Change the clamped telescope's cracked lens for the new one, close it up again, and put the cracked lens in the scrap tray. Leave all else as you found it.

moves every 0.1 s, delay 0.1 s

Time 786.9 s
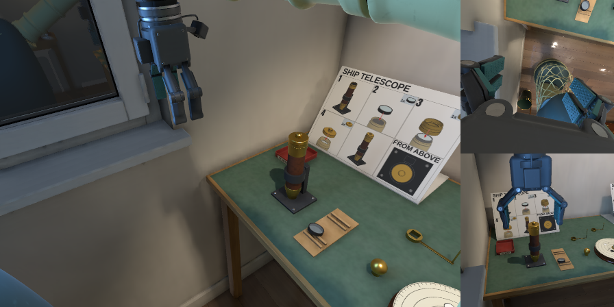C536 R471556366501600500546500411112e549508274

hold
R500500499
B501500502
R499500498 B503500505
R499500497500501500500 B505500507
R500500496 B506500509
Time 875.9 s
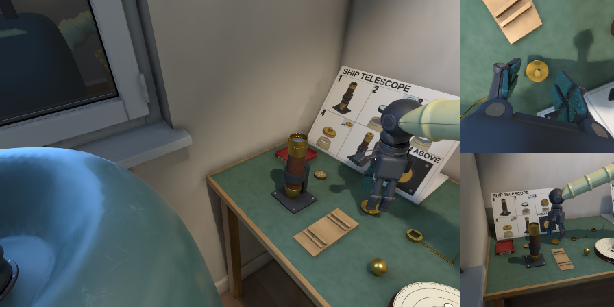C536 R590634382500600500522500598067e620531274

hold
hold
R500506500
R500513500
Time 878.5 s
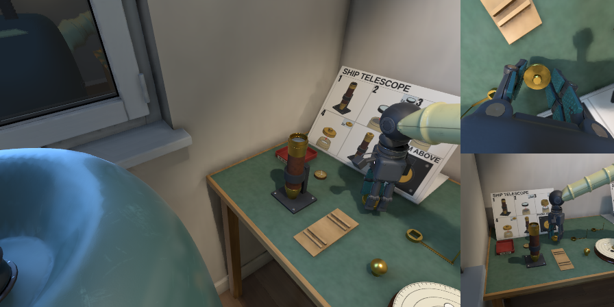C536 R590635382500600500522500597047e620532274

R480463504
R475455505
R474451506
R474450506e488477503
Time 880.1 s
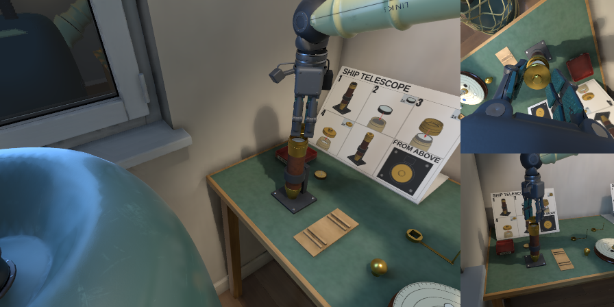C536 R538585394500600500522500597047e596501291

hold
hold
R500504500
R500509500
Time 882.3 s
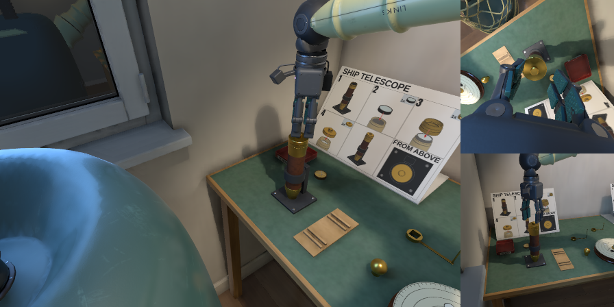C536 R542582398500600500515500599056e597503293

R536505534500484499500e507525517
R534517532500483499500e507527519
R527530526501484500500e507527517
R519542518501484500500e508528514
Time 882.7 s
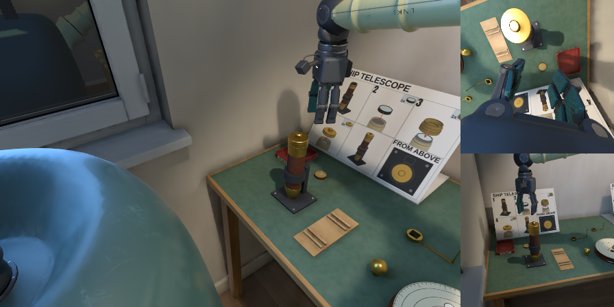C536 R558586412500600499492501600056e600514300

R511549511501484499500e508529513
R507552507501484499500
R505552505501484500500
R505552505500483500500
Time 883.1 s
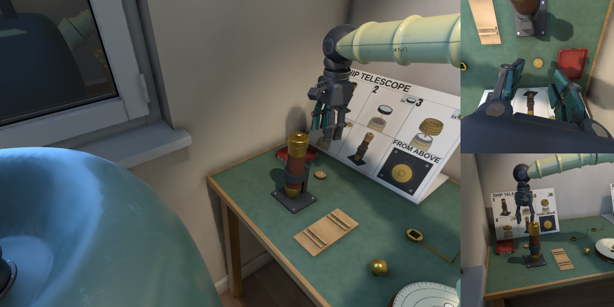C536 R563607416500600500469500595056e603527306

R505551505501484500500
R504550504501486500500
R503544502501490500500
R501534501
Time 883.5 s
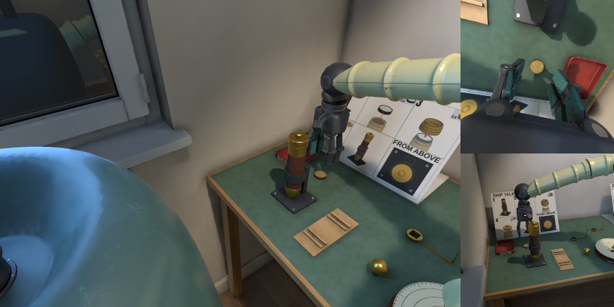C536 R565629418500600500448500586056e605539310

R500521500
R500509500
hold
hold
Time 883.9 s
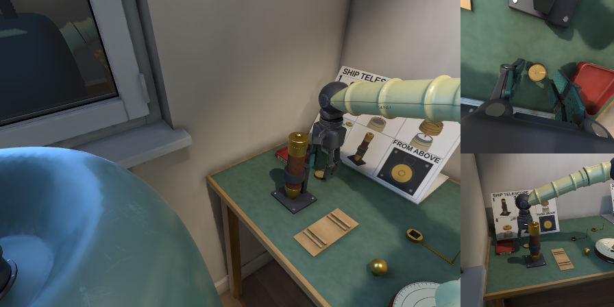C536 R565636419500600500447500585056e606542311

R499504500
R499508500
R499511500
R500510500
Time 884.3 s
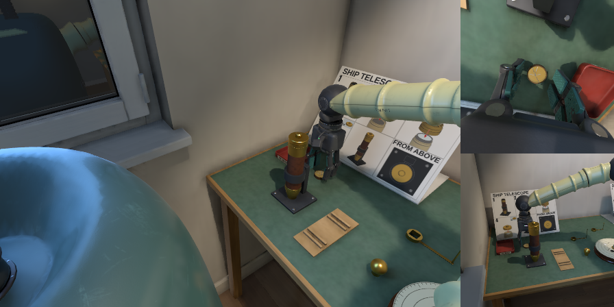C536 R565639419500600500447500585056e606543311

R500507500
R500503500
hold
R499500500500500500460
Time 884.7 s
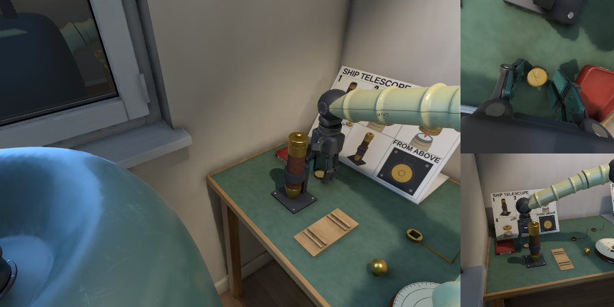C536 R565641419500600500447500585056e606544312

R500500500500500500460
R500500500500500500460
R500500500500500500460
R500499500
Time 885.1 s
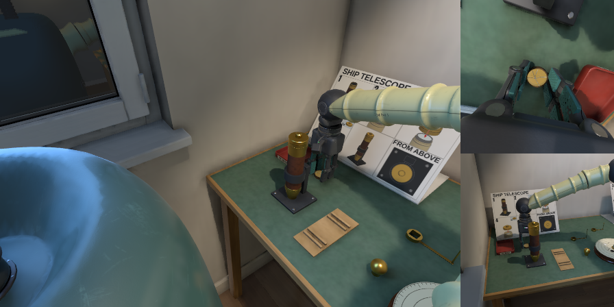C536 R565641419500600500447500585037e606544312

R500495500
R500490500
R499485500
R499484501
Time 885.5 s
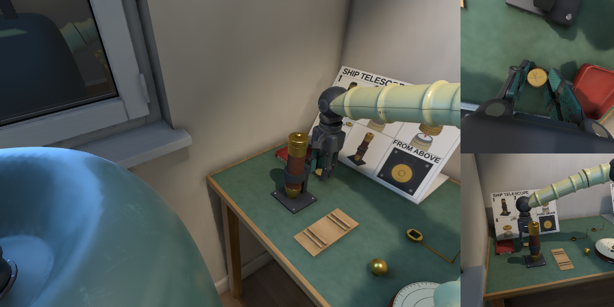C536 R565638419500600500447500585037e606542311

R500490501
R500497500
hold
hold
R496492507
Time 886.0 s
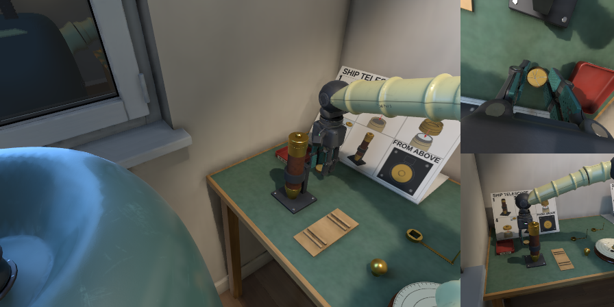C536 R565635419500600500447500585037e605541311

R491484515
R484480527e482498522
R478482536500500499500e475501530
R476491541
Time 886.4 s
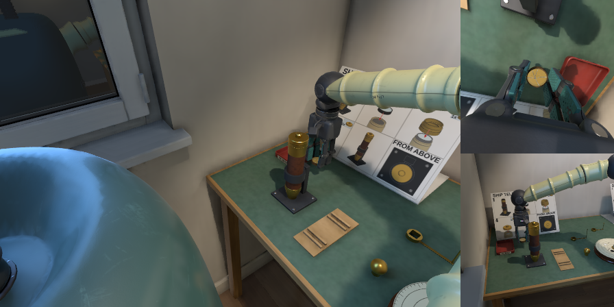C536 R562630425499600500447500585037e602540316

R476500541
R480507534
R486510524
R493507512
